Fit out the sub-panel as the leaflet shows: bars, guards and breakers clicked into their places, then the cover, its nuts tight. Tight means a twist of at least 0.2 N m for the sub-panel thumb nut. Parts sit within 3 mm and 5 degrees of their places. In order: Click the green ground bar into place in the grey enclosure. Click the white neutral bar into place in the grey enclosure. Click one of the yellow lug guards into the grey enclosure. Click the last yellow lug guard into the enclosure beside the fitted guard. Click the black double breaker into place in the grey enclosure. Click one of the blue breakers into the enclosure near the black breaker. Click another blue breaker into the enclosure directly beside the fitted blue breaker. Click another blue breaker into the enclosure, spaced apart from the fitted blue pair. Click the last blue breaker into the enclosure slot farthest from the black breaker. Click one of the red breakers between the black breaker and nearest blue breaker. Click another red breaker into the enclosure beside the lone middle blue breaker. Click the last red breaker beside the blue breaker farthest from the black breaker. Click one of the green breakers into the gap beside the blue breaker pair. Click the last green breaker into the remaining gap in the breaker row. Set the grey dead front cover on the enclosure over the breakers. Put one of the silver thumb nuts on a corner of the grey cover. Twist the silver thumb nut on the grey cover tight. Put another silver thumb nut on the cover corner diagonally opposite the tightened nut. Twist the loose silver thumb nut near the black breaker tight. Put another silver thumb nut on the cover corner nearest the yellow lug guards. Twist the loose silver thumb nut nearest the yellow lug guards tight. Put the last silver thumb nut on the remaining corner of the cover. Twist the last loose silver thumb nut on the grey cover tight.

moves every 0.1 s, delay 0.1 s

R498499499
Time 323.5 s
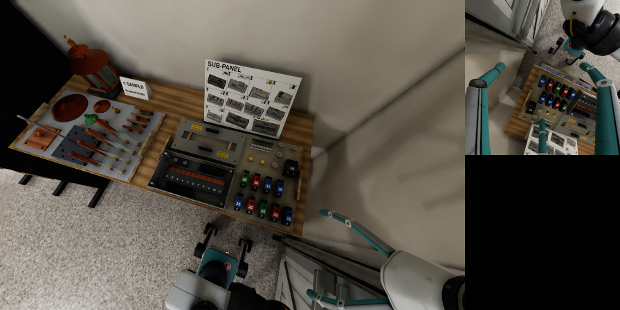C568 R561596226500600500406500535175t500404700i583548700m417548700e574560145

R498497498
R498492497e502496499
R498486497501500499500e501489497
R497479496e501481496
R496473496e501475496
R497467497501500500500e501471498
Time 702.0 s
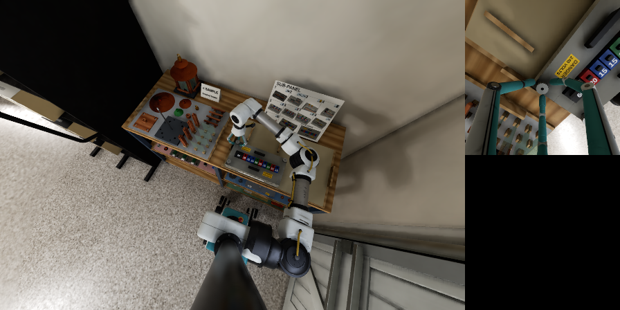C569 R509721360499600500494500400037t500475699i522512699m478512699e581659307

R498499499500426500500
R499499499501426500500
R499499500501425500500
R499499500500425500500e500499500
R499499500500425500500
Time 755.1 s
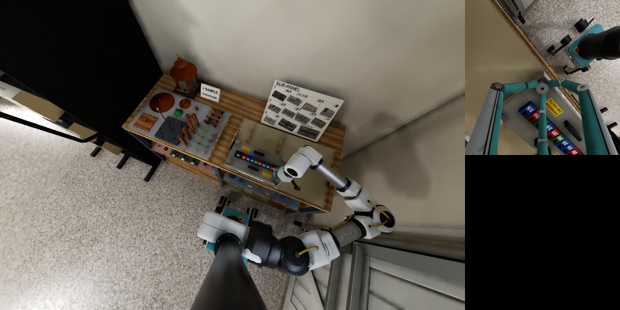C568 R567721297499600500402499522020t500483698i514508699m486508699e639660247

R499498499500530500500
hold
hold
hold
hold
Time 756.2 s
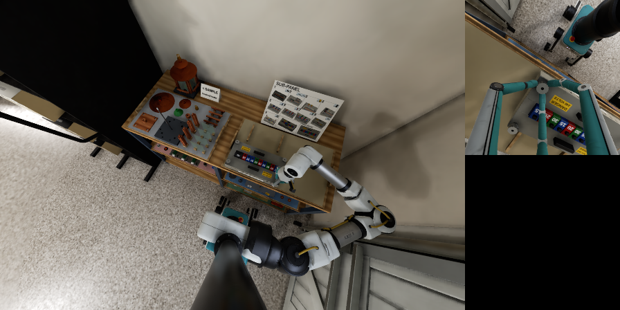C568 R567721297499600500404499527024t500481699i516510699m484509699e639660247

R498499499500427500500t500495500i505502500m496503500
R499498499500426500500t500495500m495503500
R499498500500426500500
R499499500500426500500t500498501
R498499500500426500500i501500500m499500501e502498496
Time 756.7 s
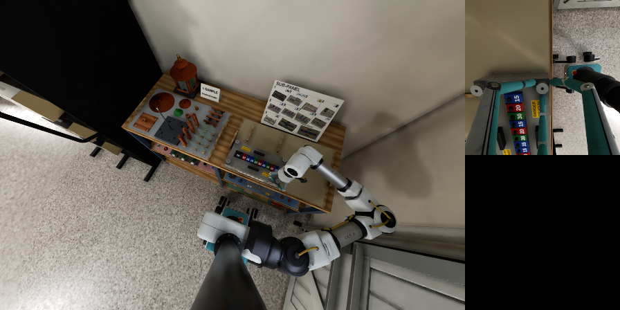C568 R567721297499600500425499434036t500476699i521512699m479512699e639659247

R498499499501426500500
R498499499501426500500
R499499499500426500500
R499499500500426500500
R499499500500426500500e501497497
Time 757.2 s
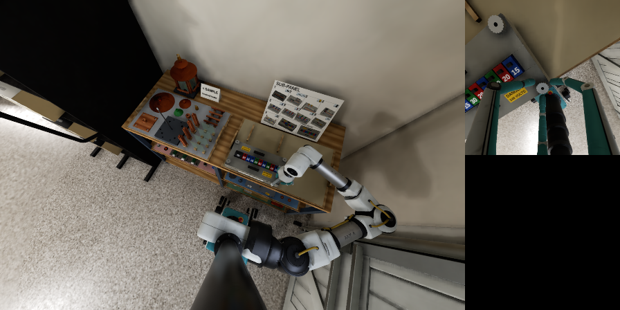C568 R567721297499600499526499404038t500475700i522512699m478513700e639660247

R498499500500426500500
R499499499500426500500
R498499499500426500500
R499499499500426500500
R499499499500426500500e502497496
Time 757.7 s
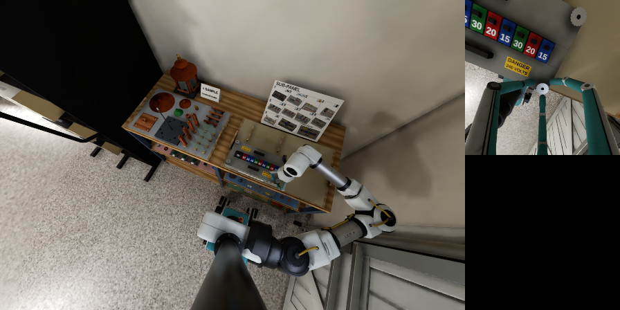C568 R567721297500600499596500472038t500475700i522512699m478513700e639659248

R499499500500426500500
R499498500500426500500
R498498500500426500500
R498499499500426500500
R498499499500430500500e502497495
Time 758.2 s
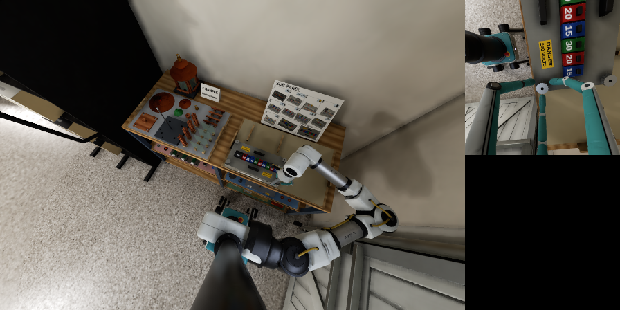C568 R567721297501600500574500567038t500475700i522512699m478513700e639658248

R499499499500448500500
hold
hold
hold
hold
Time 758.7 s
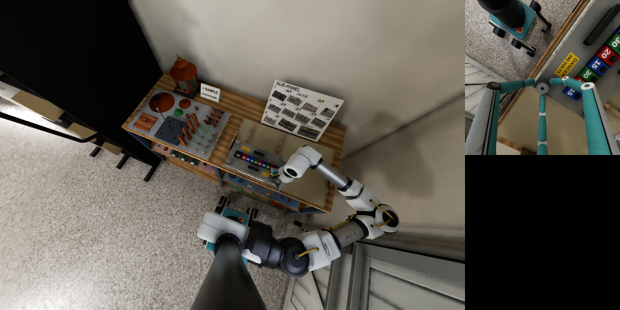C568 R567721297500600500528500596038t500475700i522512699m478513700e639657247

hold
Rt500503500i498499500m503498500
R498499500500501500500t500508500i493496500m508495500
R498499500500502500500t500503500i498499500m502499499
R498499500500504500500t500505498i493496498m507496497
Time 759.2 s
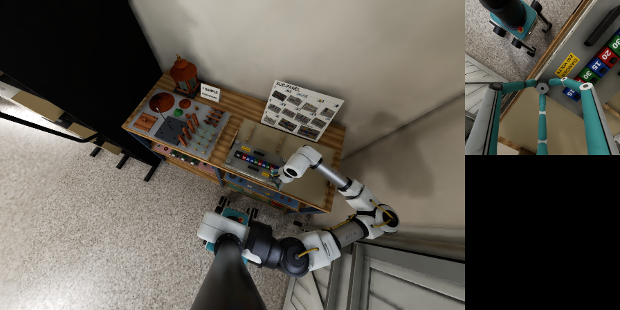C568 R567721297500600500529500596026t500480700i517510699m483509700e639657247

R499499499500506500500t500511497i486492496m514492495
R499499499500510500500t500513496i484491495m517490495
R499499499500526500500t500510497i488493496m513492496
R498499499500544500500t500510497i487493495m514492495
R498499500500558500500t500510497i486493495m514491495
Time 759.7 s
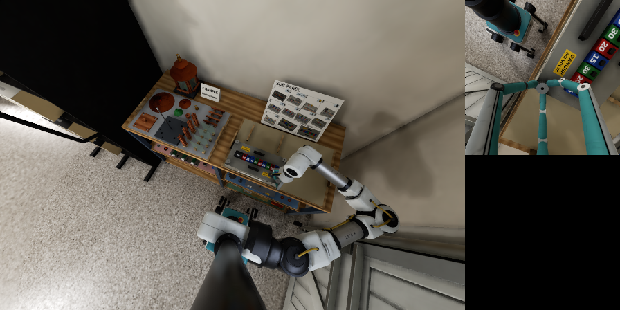C568 R567721297500600500552500586021t500483698i515508699m486509699e639657247

R498499500500564500500m514490495
R498499500500567499500t500511497i485493495m514489494e501500498
R498499500500568499500i484493494
R498499500500568500500m515488494
R499499500500568500500i483493494
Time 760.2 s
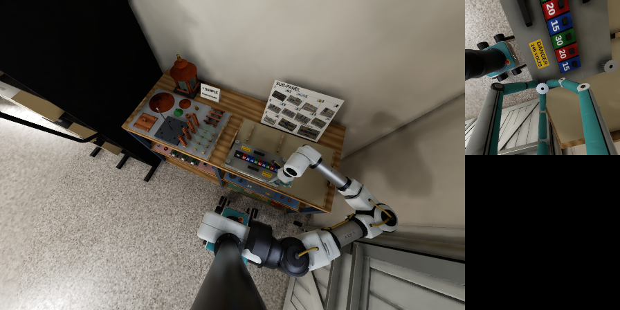C568 R567721297501600499599500512021t500483698i515508699m486509699e639658248

R499499500501568500500t500512496i482492493m517487493
R499499500500568500500t500513496i481491493m518487492e501500495
R498499500500568500500t500514496m519487492
R498499500500568500500
R498499500500568500500i480491493
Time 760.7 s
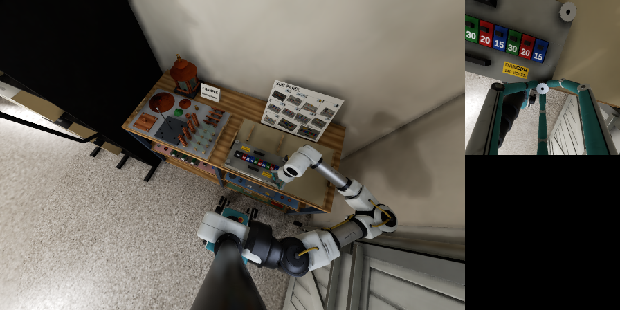C568 R567721297500600499569500428021t500484698i515508699m486509699e639659247

R499499499500568499500m519486492
R499499499500568499500i480490492e502499495
R499499499500568500500
R499499500500568500500
R499499499500565500500
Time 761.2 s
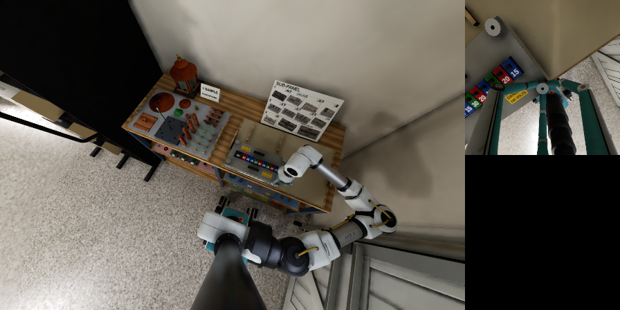C568 R567721297499600500483499402020t500483699i515508699m486509699e639659247

R498499500500547500500
R498499500500527500500
hold
Ri478493492m517485492
hold
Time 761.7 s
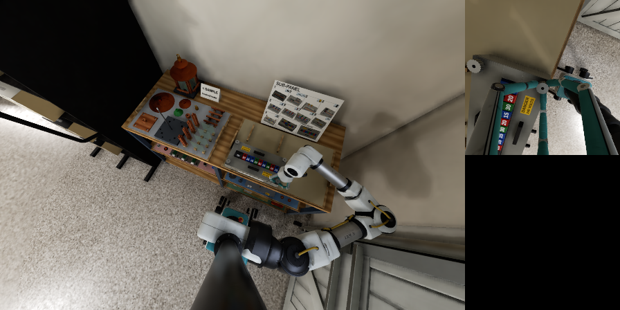C568 R567721297499600500445499417020t500483699i516507699m487510699e639660247

hold
R499499499500499499500t500510496i483495494m513488494
R499499499500496499500t500503499i494498498m504496498
R499499499500488500500t500499500i501500500m499500500
R499499500500480500500t500499500i501501500m499501500
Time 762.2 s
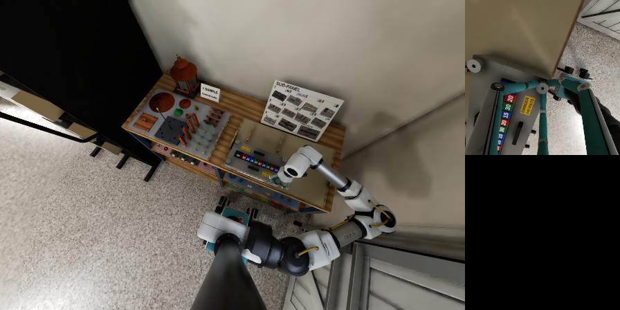C568 R567721297499600500447499415022t500483698i516508699m486510699e639660247

R499499500500482500500t500498500i501501500m499501500
Rt500498500i502501500m499501500
Rt500495500i505502500m495503500
Ri504503500m495502500
Rt500496500m495501500
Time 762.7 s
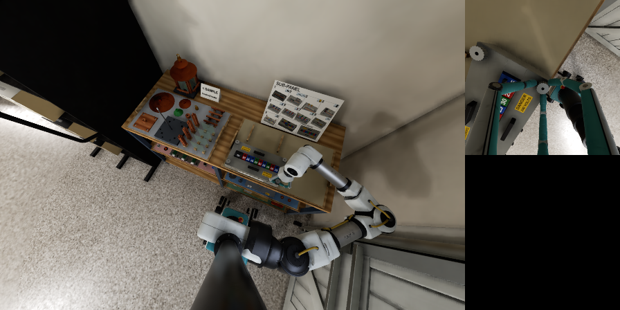C568 R567721297499600500462499407034t500477699i521511699m481513699e639660247

Rt500498501
Rt500501501i498500501m501498501
Rt500507501i493497501m507496501
Rt500511500i490495500m510494500
Rt500508498i491495497m509495497
Rt500516494i480488491m520488491
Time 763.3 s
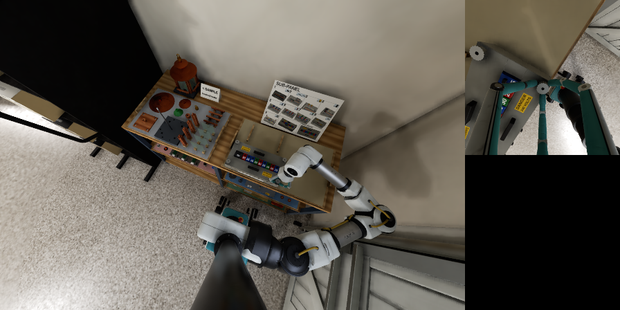C568 R567721297499600500462499407023t500482700i516510700m484509700e639660247

Rt500525489i468481484m532482484
Rt500527489i465479483m535481483
hold
Ri467478483m535481483
R498498499
Rm535482483
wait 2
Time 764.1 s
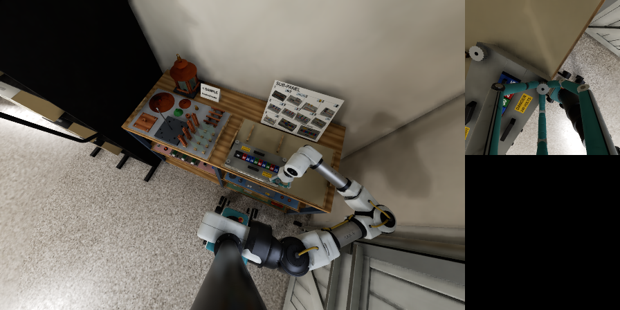C568 R567721297499600500462499407020t500485698i514509699m485508699e639660247

R498498499500501500500
R497498499500503500500
R497498499500505500500
R498498499500506500500
R498498499500506500500
R498498499500506500500
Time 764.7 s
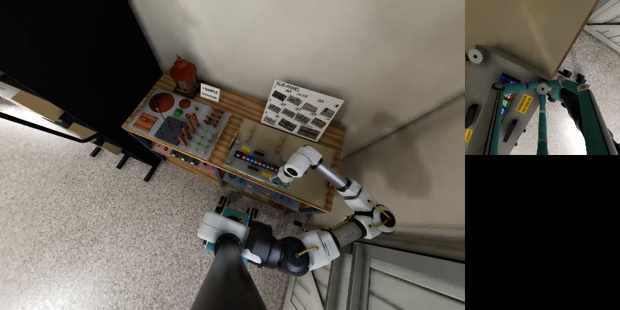C568 R567721297499600499457499410020t500484698i514508699m486508699e639660247

R498498499500506500500
R498498499500507500500
R498498499500506500500
R498498499500506500500
R498498499500506500500i465481483
